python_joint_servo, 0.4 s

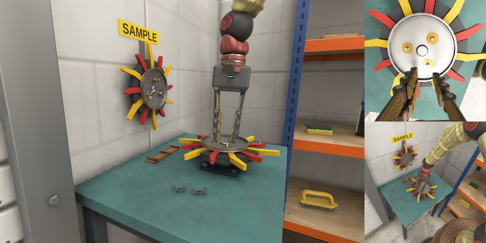R joints 20 18 37 96 14 30 51, 524 -142 116, 3 12 -99, -99 -11 -5, 30. Torso joints 317. Base. Camera 431 372 260, 39 -90 -21, -92 -39 0
arm.servo_j([0.347, 0.312, 0.646, 1.681, 0.252, 0.524, 0.887])
arm.gripper.move(0.030)
torso.move(0.317)
base.move(0.000, 0.000, 0.000)

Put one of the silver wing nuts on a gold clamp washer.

arm.servo_j([0.116, 0.305, 0.645, 1.669, 0.058, 0.515, 0.595])
arm.gripper.move(0.024)
base.move(0.000, 0.000, -0.001)
